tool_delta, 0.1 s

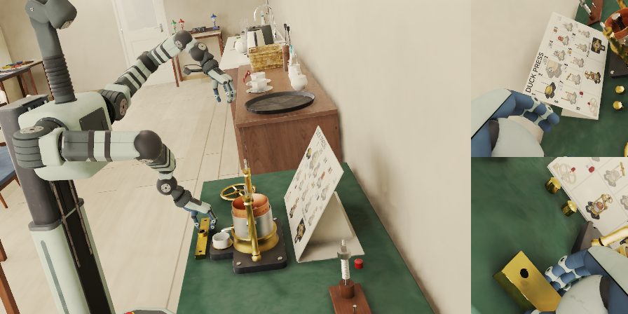R -221 745 1390, 0 100 -1, 100 0 -2, 27, tips 11 19 104, 17 58 105, 3 59 105, -11 59 102. L -100 377 1650, 0 100 0, -78 0 62, 39, tips 12 -14 104, 20 -65 106, 5 -65 105, -9 -34 56. Base. Camera 759, -5 34 94, 99 15 0

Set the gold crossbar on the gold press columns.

R504499501500501500485t504517496i500491498m500495499r500496500 L500500500t500500500m500500500r500500500 B500500500
